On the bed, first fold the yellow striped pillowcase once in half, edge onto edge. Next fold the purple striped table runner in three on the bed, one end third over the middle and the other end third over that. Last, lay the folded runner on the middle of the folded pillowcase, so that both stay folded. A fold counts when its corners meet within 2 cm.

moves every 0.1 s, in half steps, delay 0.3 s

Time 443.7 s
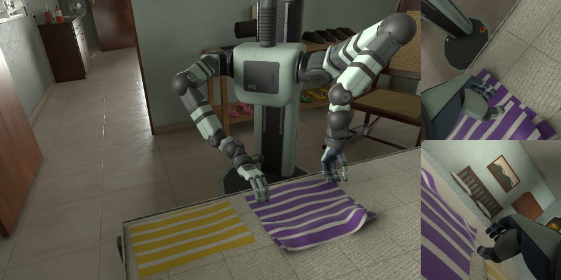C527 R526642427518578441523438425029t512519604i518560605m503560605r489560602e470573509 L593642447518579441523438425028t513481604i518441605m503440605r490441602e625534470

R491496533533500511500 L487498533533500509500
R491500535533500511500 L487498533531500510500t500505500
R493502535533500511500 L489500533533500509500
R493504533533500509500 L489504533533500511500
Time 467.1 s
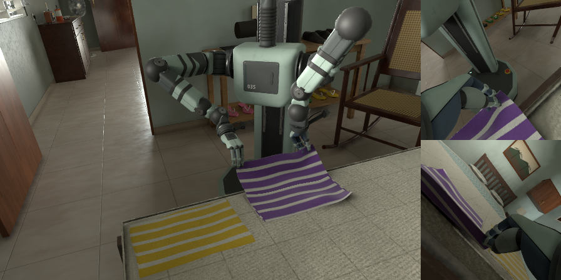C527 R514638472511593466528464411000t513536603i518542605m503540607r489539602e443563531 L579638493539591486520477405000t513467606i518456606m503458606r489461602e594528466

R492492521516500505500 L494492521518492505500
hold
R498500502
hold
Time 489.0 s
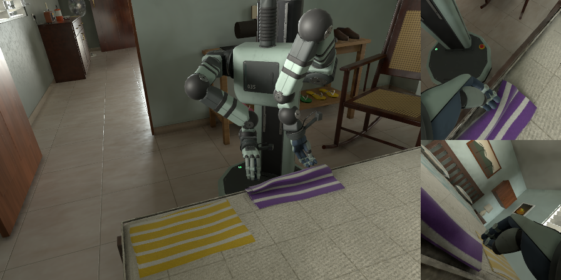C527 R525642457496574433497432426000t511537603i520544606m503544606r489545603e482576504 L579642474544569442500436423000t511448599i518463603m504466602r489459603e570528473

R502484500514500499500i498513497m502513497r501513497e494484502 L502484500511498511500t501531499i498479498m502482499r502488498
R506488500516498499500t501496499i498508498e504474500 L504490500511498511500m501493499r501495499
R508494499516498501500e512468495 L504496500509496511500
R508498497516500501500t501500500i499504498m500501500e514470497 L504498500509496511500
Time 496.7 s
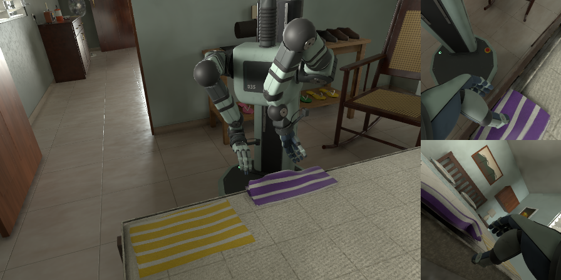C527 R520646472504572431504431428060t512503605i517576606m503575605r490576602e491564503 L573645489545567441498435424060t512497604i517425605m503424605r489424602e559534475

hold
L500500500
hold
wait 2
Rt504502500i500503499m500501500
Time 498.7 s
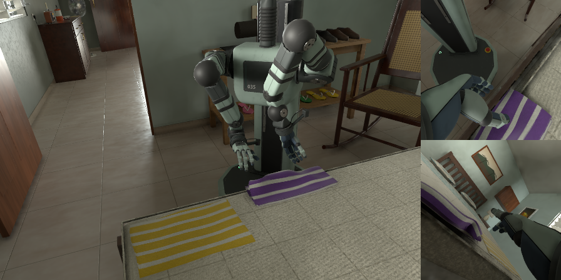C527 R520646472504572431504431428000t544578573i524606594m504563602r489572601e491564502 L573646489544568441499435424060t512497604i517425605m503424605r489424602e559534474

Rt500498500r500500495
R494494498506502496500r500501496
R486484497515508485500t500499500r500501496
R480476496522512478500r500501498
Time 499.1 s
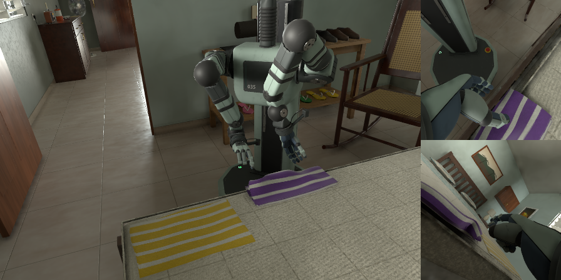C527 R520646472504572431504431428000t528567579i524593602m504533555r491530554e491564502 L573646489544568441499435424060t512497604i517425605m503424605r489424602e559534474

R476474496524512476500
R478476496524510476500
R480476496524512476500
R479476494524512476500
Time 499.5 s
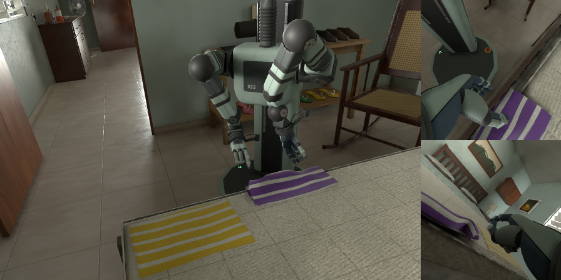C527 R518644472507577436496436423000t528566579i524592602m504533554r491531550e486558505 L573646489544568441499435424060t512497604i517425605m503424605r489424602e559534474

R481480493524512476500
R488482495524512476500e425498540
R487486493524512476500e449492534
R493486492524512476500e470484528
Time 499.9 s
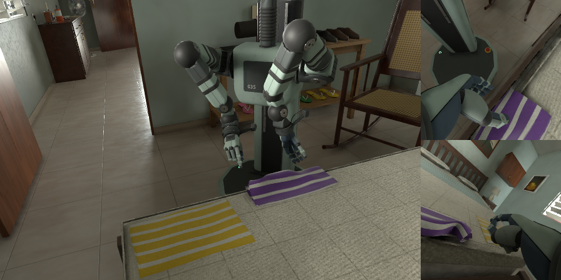C527 R513639471516585450478454414000t528566579i524592602m504533554r491532549e474548512 L573646489544568441499435424060t512497604i517425605m503424605r489424602e559534474

R493488492524512476500
R493490492524512478500
R493492491524512476500
R493492491524512476500
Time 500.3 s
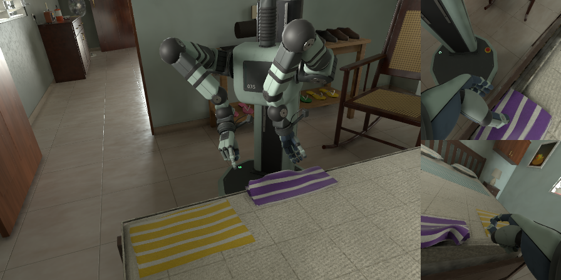C527 R511636470530589466462479410000t528566579i524592602m504533554r491532549e462546519 L573646489545568441499435424060t512497604i517425605m503424605r489424602e559534474

R493492492524512476500
R493492492524512476500
R493492492524512476500
R493494492524512476500
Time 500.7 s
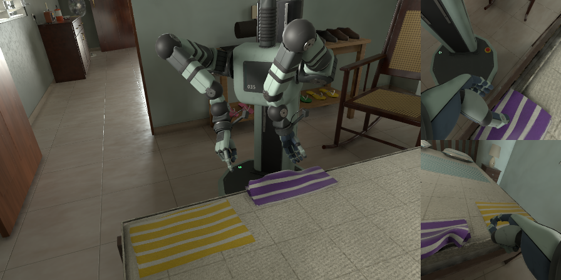C527 R509634468542588477453500412000t528566579i524592602m504533554r491532549e458544524 L573646489545568441499435424060t512497604i517425605m503424605r489424602e559534474

R493494492524510478500
R493494492524510478500
R493492492524512476500
R493494492524512476500
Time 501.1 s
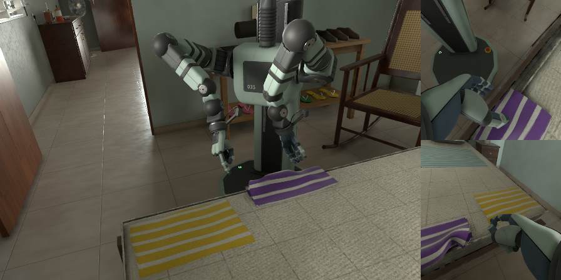C527 R508633467556582488447525419000t528566579i524592602m504533554r491532549e454544527 L573646489545568441499435424060t512497604i517425605m503424605r489424602e559534474

R496494494524512476500
R496494494524512476500
R493494492524512476500
R493496492524512476500
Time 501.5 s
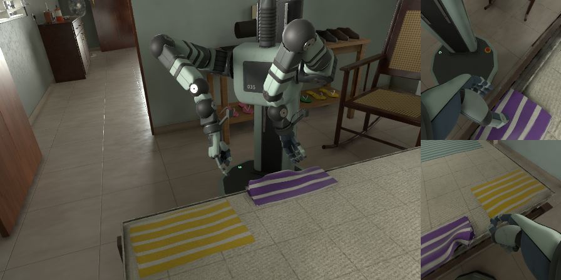C527 R507631465571570498447551432000t528566579i524592602m504533554r491532549e452545529 L573646489545568441499435424060t512497604i517425605m503424605r489424602e559534474

R495498492524512476500
R499500492524512476500
R501506490524512476500
R505510488522512476500
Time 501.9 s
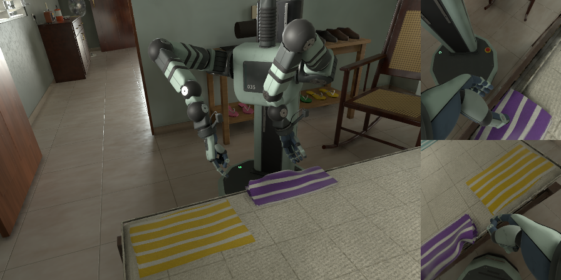C527 R506630464581558502452569446000t528566579i524592602m504533554r491532549e450549529 L573646489545568441499435424060t512497604i517425605m503424605r489424602e559534474

R507516487522512476500
R509520487524512476500
R511520487524512478500
R513520485524512476500
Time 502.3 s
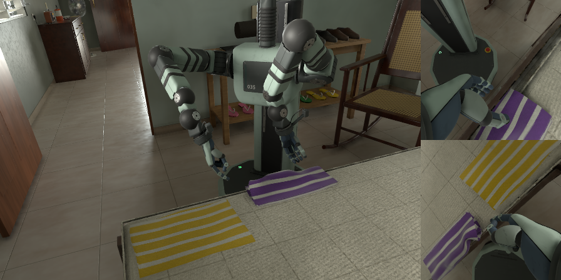C527 R506631461592539503464587467000t528566579i524592602m504533554r491532549e449555527 L573646489545568441499435424060t512497604i517425605m503424605r489424602e559534474

R513520485524512476500
R509516489519510482500
hold
hold
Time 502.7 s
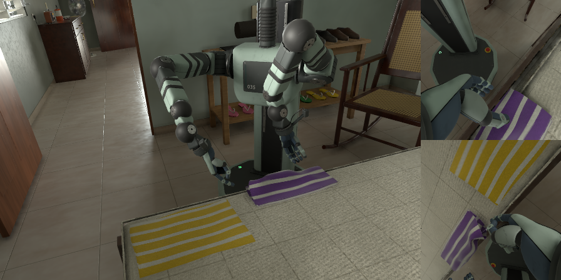C527 R508634458597524500476596484000t528566579i524592602m504533554r491532549e451564522 L573646489545568441499435424060t512497604i517425605m503424605r489424602e559534474

R500498502500500500500
hold
hold
hold
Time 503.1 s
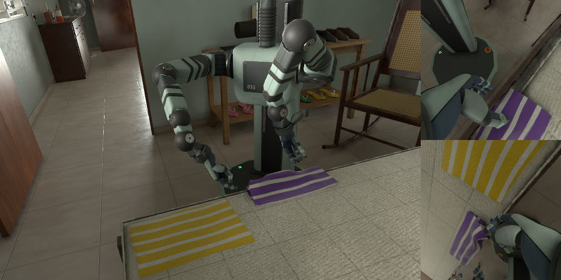C527 R510637456599514497486599496000t528566579i524592602m504533554r491532549e452569521 L573646489545568441499435424060t512497604i517425605m503424605r489424602e559534474

hold
R504498500
hold
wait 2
R512510495500500498500
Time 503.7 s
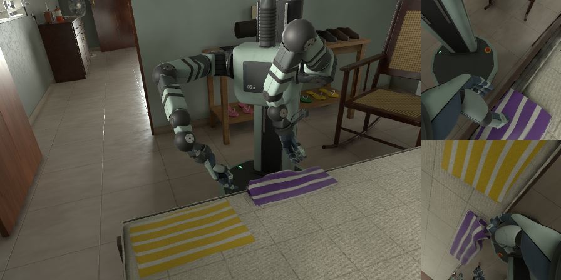C527 R510637456599514497486599496000t528566579i524592602m504533554r491532549e452569521 L573646489545568441499435424060t512497604i517425605m503424605r489424602e559534474

R523518490500500496500
R533516491 L502500500
R536508497
R536502501
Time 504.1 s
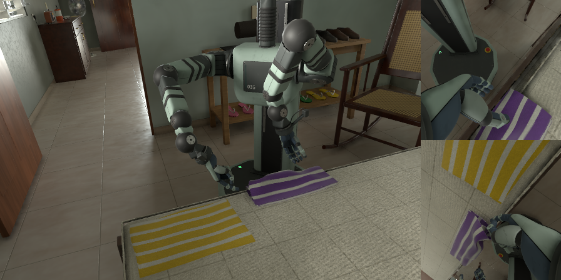C527 R512638455599513497487599496000t528566579i524592602m504533554r491532549e453570520 L573646489545568441499435424060t512497604i517425605m503424605r489424602e559534474

R538500503
R538500503
R538500503
R539498505
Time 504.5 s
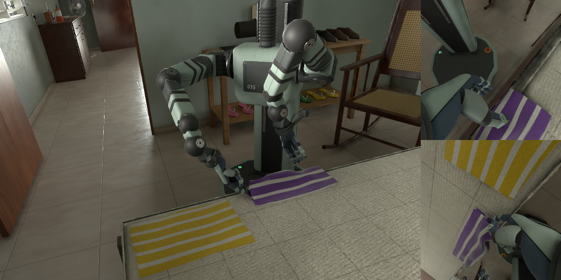C527 R519640454599512497488599496000t528566579i524592602m504533554r491532549e456573517 L573646489544568441499435424060t512497604i517425605m503424605r489424602e559534474

R535498505
R520498504
hold
hold
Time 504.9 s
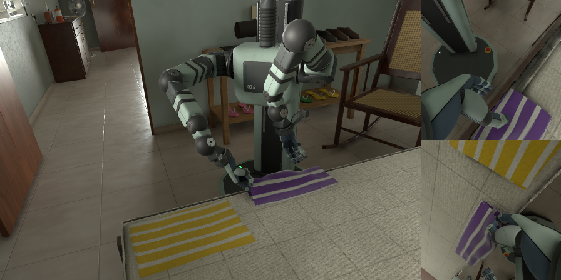C527 R527640455599512497488599496000t528566579i524592602m504533554r491532549e458573515 L573646489545568441499435424060t512497604i517425605m503424605r489424602e559534474

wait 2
R505496508500498500500
R507494517500496500500
R504490524498494500500
R498490528498492500500
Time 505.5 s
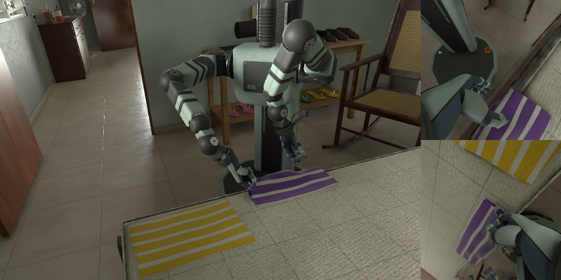C527 R529640455599512497487599496000t528566579i524592602m504533554r491532549e459574515 L573646489545568441499435424060t512497604i517425605m503424605r489424602e559534474

R494492529500488500500
R492496529502486500500
R490500529500488500500
R490502527500490500500
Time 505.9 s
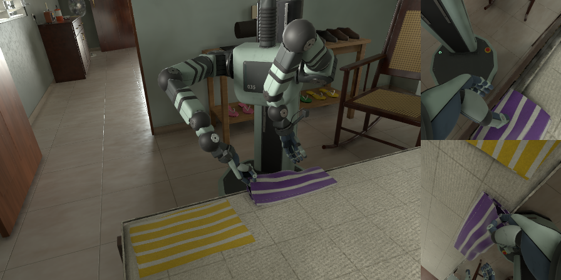C527 R530639459599512500488599495000t528566579i524592602m504533554r491532549e457572516 L573646489545568441499435424060t512497604i517425605m503424605r489424602e559534474

R492506523500490500500
R493508519500492500500
R495506512
R498502506500498500500
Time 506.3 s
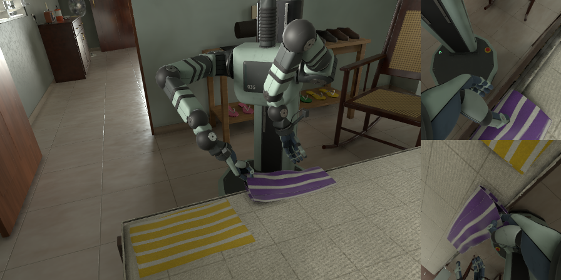C527 R528639466599512510488599494000t528566579i525592602m504533554r491532549e455570518 L573646489545568441499435424060t512497604i517425605m503424605r489424602e559534474

hold
hold
hold
hold
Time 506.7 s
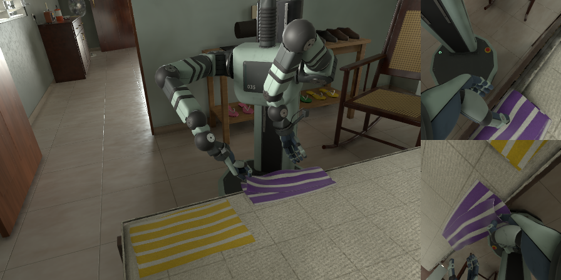C527 R526640468598512514489599494000t528566579i525592602m504533554r491532549e455570518 L573646489545568441499435424060t512497604i517425605m503424605r489424602e559534474

hold
R503494492
R507490483
R508492477500502500500
R508496473500504500500
R508500473500504500500
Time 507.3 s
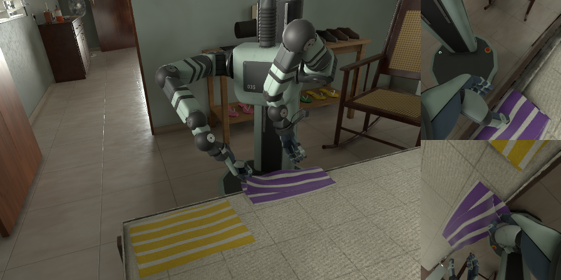C527 R527640467598512514489599494000t528566579i525592602m504533554r491532549e455570518 L573646489545568441499435424060t512497604i517425605m503424605r489424602e559534474

R508500473500504500500
R508502475500504500500
R506502477498506500500
R505502482
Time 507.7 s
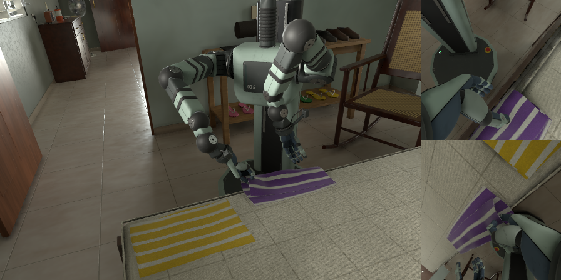C527 R528639463598512512488599494000t528566579i525592602m504533554r491532549e459571515 L573646489545568441499435424060t512497604i517425605m503424605r489424602e559534474

R503502486
hold
hold
hold
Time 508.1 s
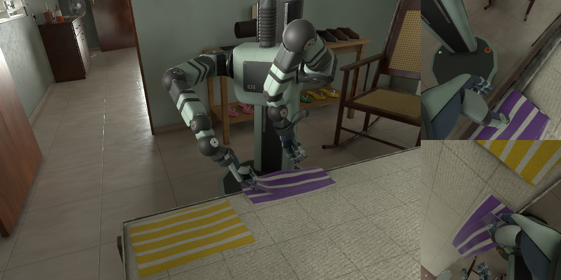C527 R530639456599512509488599494000t528566579i525592602m504533554r491532549e462572513 L573646489545568441499435424060t512497604i517425605m503424605r489424602e559534474

hold
L481476483505498510500t500497500i500501500m500502500r500502500
L461454463510496519500t500493500i500505500m500505500r500505500
L452454448510496525500t500490500i500508500m500509500r500508500
L449468442510496525500t500489500i500511500m500511500r500510500
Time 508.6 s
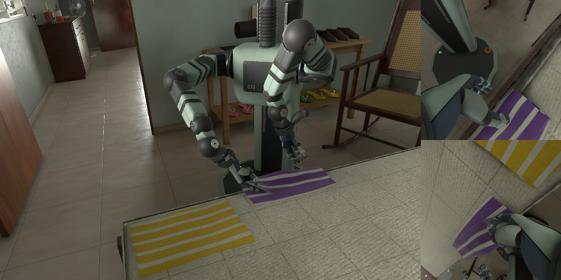C527 R530640455599512509488599494000t528566579i525592602m504533554r491532549e463572512 L573646489545568441499435424060t512497604i517425605m503424605r489424602e559534474

L445482436510496523500t500495500i500510500m500511500r500511500
L442490430508498523500t500497500i500505500m500505500r500505500
L444500432506498524500t500497500i500504500m500503500r500504500
L447510434506498522500r500502500
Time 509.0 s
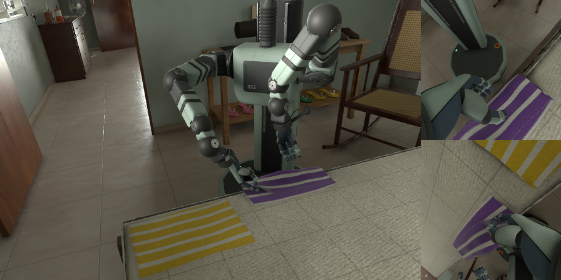C527 R530640456599512509488599494000t528566579i525592602m504533554r491532549e463572512 L563637479534578448511441420043t512488604i517432605m503432605r489431602e577525473

L451526440505498518500
L458540445505500516500t501489498i500507498m500504499
L475544468503500510500t500499500i501500500m500501500
L493540491i500498500e492538477
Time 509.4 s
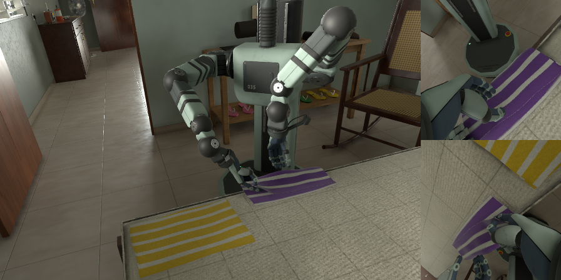C527 R530640455599512509488599494000t528566579i525592602m504533554r491532549e463572512 L552637465522585452521448417033t512484604i517439605m503438605r489437602e584528468

L498534502i500496501
L500528502
L500518502
R500498500 L500508500
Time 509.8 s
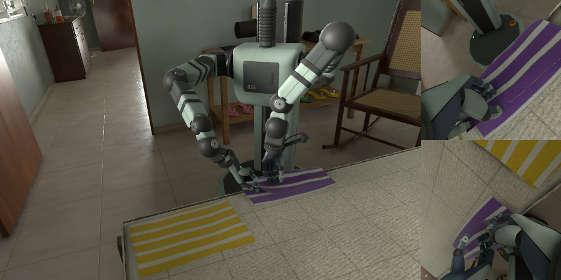C527 R530640455599512509488599494000t528566579i525592602m504533554r491532549e463572512 L544647456515588456526453415027t513480604i518441605m503440605r489439602e582537463

R502498494 L502502496
R503498488500502500500 L505500490
R503500482500504500500 L507500483
R504500478500504500500 L506500479
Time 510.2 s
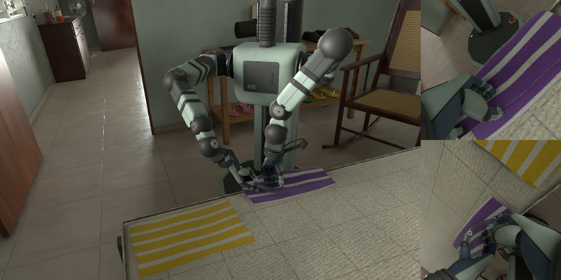C527 R530640455599512509488599494000t528566579i525592602m504533554r491532549e463572512 L544651456514588455526453416030t512482604i517440605m503440605r489439602e581540461

R504498478500504500500 L506500479
R504498478500504500500 L509500481
R503498484500504500500 L507500485
R499500488 L503500490i501500500
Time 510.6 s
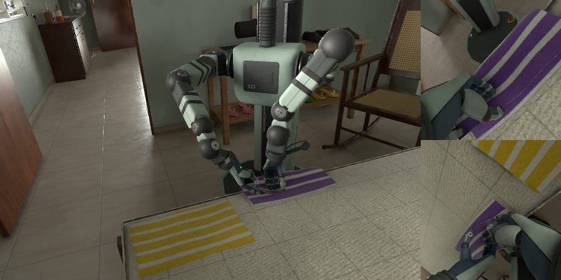C527 R530640451599512507488599494000t528566579i525592602m504533554r491532549e466573511 L545651452514588455526453416030t512482604i517439605m503440605r489439602e581540461

R485500491500502500500 L502500494
R469500494
R452496496
R444492498
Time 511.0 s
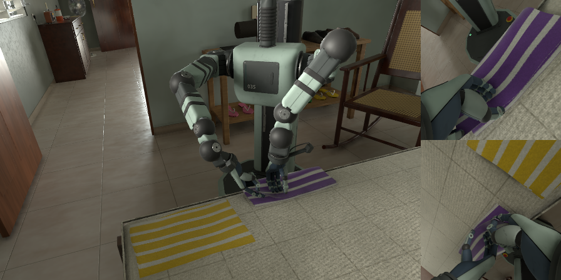C527 R531640447599512504488599495000t528566579i525592602m504533554r491532549e469574509 L546651449514588455526453416030t512482604i517439605m503440605r489439602e582540460

R438484507
R443478515
R465482513 Li499499500
hold
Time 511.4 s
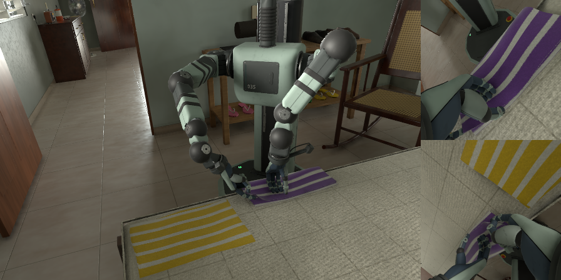C527 R521639446599512504488599495000t528566579i525592602m504533554r491532549e466574510 L547651449514588455526453416030t512482604i518440605m503440605r489439602e582541460

hold
hold
hold
Rt500494507i499500501m500500504r500500501
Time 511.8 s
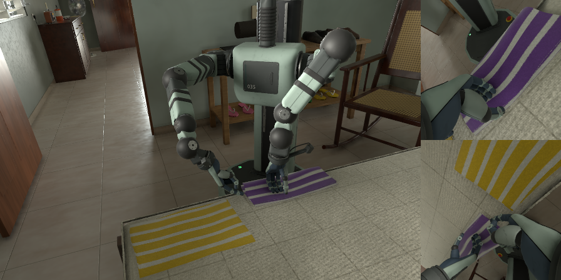C527 R514636448599512504488599495000t528566579i525592602m504533554r491532549e462571513 L547651449514588455526453416030t512482604i518440605m503440605r489439602e582541460

Rt497476521i497499502m500501520r500497512
Rt492451526i494497502m500522544r499508538
Rt489437518m499550546r498539551
Rt488446506i496497501m499549531r498554541
Rt491466498m499534509r499551516 Li500499501
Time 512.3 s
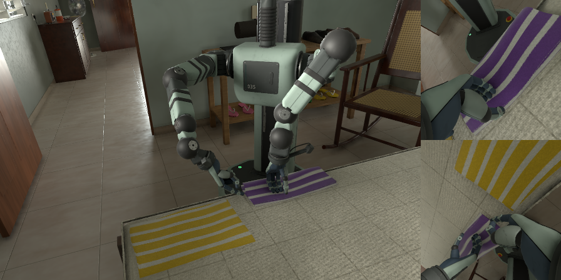C527 R514636448599512504488599495000t528563583i524593602m504533556r491531550e462571513 L547651449514588455526453416030t512482604i517439605m503440605r489439602e582541460

Rt495484497m500518500
Rr500513498
Rt499497499
hold
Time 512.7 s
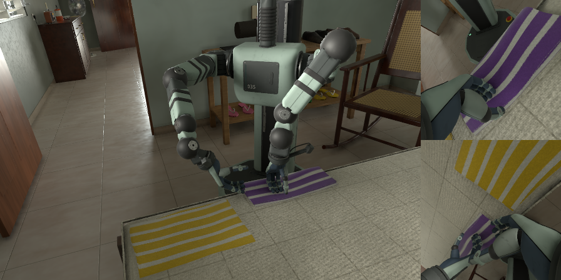C527 R514636448599512504488599495076t515496605i518589604m503580606r490577604e462571513 L547651449514588455526453416030t512482604i517439605m503440605r489439602e582541460

R496496506492498503500t499500500i500497501r500497500 L502500500
R491488513481492510500t500507502i500493502m500498500 L502500496
R487482519471488512500t500501500i500495501m500499500r500499500 L504494494
R488482521469488512500t500503501i500496500m500495500r500498500e472472524 L504486496
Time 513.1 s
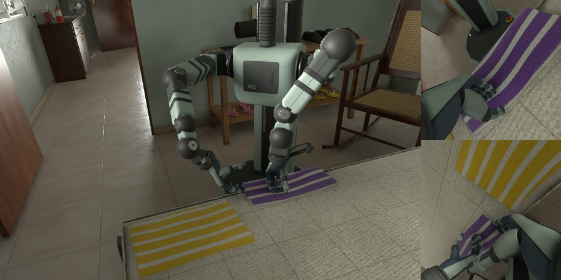C527 R514636448599512504488599495081t513490603i518589604m504590605r490590602e462571513 L547651449514588455526453416030t512482604i518440606m503440605r489439602e582540460

R488482521469488514500t500504500i500496500m500495500r500496500e470476526 L517472509i500500499
R488480521469488514500t500506500 L543460533500500496500
R490482521469486514500t500505500i500495500m500494500r500494500 L564460551499500492500
R490486521469486514500t500504500i500496500 L573470558499500490500
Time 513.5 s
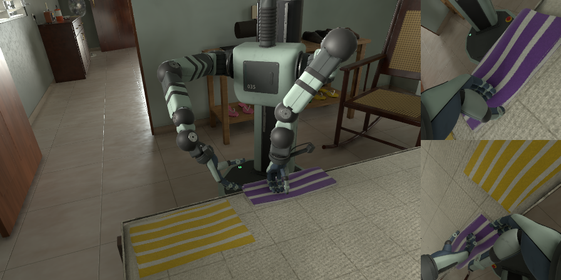C527 R511634451597521508481595476080t513493604i518583606m504588605r490587602e456565517 L547650448514588455526453416030t512482604i517439606m503440605r489439602e583540461

R492490521469488514500t500505500i500496500m500495500r500496500 L577484560501500488500
R495494518469488514500t500504500m500495500r500496500 L577496558503500486500i500501500e529488508
R499498518469488514500t500508501i500496500m500498500r500496500 L579508556503500486500e522500500
R501502518469488514500t501517500i500490500m500495500 L579520556503500486500e515510493
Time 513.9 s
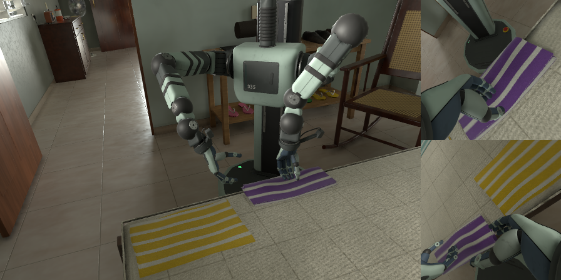C527 R509631455593534511475584453067t513499605i518577605m504581605r490581602e451559523 L559642457518587455524451416030t512482604i517439605m503440605r489439602e591531465

R501504518469488512500t500499500i500501500m499500500 L559526541501500488500
R502504520469486512500t500495499m500499500 L530530520
R502504520471488514500 L506528504
R502504520469488514500 L500522502
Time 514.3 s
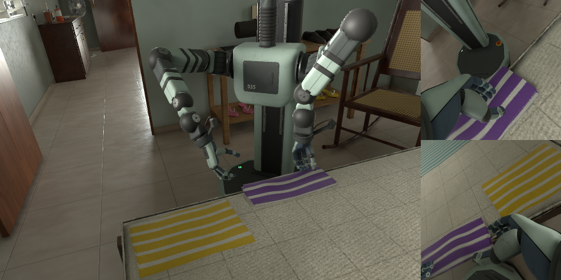C527 R508631459588547510472568432054t513508605i517572606m504577605r490576602e447556528 L577644469527586456519451415030t512482604i517440605m503440605r489439602e597530466

R503504518469488514500 L500512500
R502504520469488514500 L502504494
R502504520469486514500 L503502490
R502506520469488512500 L505500486500500500500m500498500
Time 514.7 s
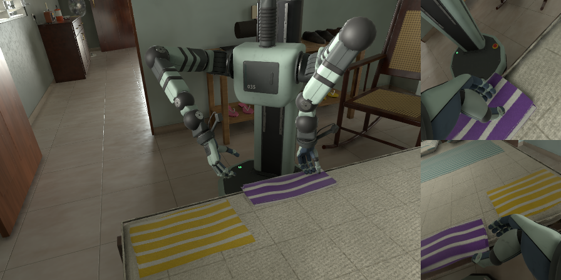C527 R508632463582558506473547416060t513503604i518576606m504576605r490576602e445555532 L580650471530585456517450415030t512482604i517440605m503440605r489439602e595534462

R504506520471488512500 L505500486
R504504520471488514500 Lm500499501
R504504520469488514500
R502506520469488514500
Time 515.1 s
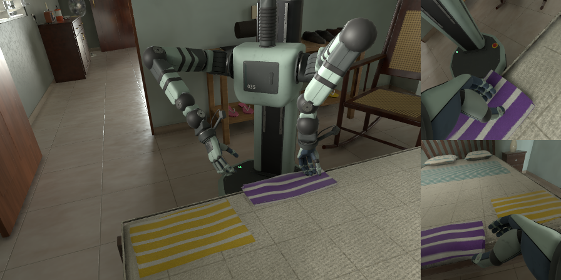C527 R508634466575567499478523405060t513503604i518576606m504576605r490576602e442556536 L581650470529585457517451415030t512482604i517440605m503440605r489439602e596535462

R502506520469486514500
R503504518469486512500 Lm501500500
R504506520469486512500
R504506520469488514500
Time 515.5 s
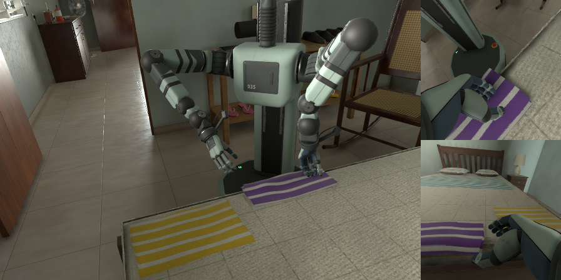C527 R509635470568573491485502401060t513503604i518576606m504576605r490576602e438560539 L581650469529585457517451415030t512482604i517440605m503439605r489439602e596535462

R502506520469488514500
R502506520469486514500
R504508520469486514500
R505508518467488515500 Lm499500500
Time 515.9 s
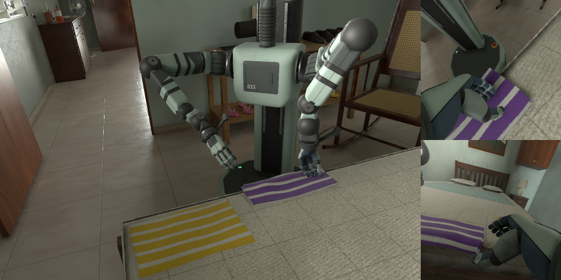C527 R509637474561577479497476403060t513503604i518576606m504576605r490576602e435567543 L581650469529585457517451415030t512482604i517440605m504439605r489439602e596535462

R509508511467488513500e497546510
R515512507469488512500
R518512503469488514500
R524514500469488514500
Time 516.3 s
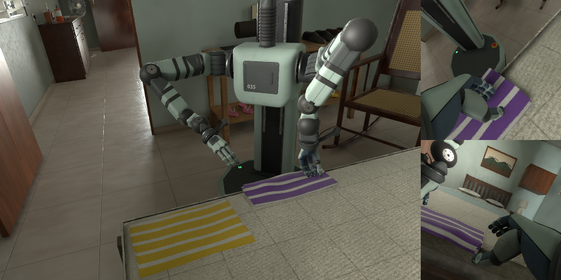C527 R509639477555577467511454412060t513503604i518576606m504576605r490576602e434574546 L581650469529585457517451415030t512482604i517440605m504439605r489439602e596535462

R524514498469488514500
R524514498469486514500
R524514498469488514500
R524516498469488514500
